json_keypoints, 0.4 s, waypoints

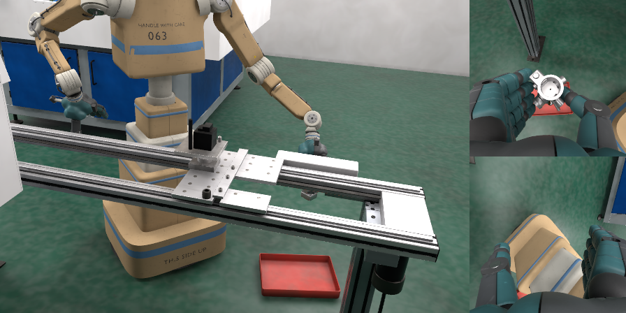R -73 -305 635, -37 24 -90, -65 62 44, 156, tips 0 -96 181, 43 93 184, 14 93 184, -14 93 184, -43 93 184. L 535 437 497, 53 -34 -77, -54 -84 0, 49, tips 0 34 179, 43 -40 183, 14 -40 183, -14 -41 183, -43 -40 183. Camera 1681 -661 1367, -76 48 -44, 51 86 5
{"right": {"points": [-28.4, -333.9, 742.9, -15.1, -359.6, 596.8, -130.4, -250.4, 673.6], "thumb": [0.0, -95.9, 180.6], "index": [42.7, 92.9, 183.6], "middle": [14.2, 92.9, 183.6], "ring": [-14.2, 92.9, 183.6], "little": [-42.7, 92.9, 183.6]}, "left": {"points": [470.6, 478.4, 589.4, 515.8, 408.1, 496.6, 553.2, 466.0, 496.6], "thumb": [0.0, 34.2, 179.1], "index": [42.7, -40.5, 183.2], "middle": [14.2, -40.5, 183.2], "ring": [-14.2, -40.6, 183.2], "little": [-42.7, -40.4, 183.2]}}

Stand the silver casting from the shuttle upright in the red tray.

{"right": {"points": [-30.3, -333.2, 647.2, -17.0, -358.8, 501.1, -132.3, -249.7, 578.0], "thumb": [0.0, -95.8, 180.6], "index": [42.7, 92.8, 183.7], "middle": [14.2, 92.8, 183.7], "ring": [-14.2, 92.8, 183.7], "little": [-42.7, 92.8, 183.7]}, "left": {"points": [468.3, 478.9, 491.4, 517.1, 414.6, 398.5, 546.7, 460.4, 398.4], "thumb": [0.0, 8.2, 171.1], "index": [42.7, -26.6, 180.3], "middle": [14.2, -26.6, 180.3], "ring": [-14.2, -27.2, 180.5], "little": [-42.7, -28.9, 180.8]}}
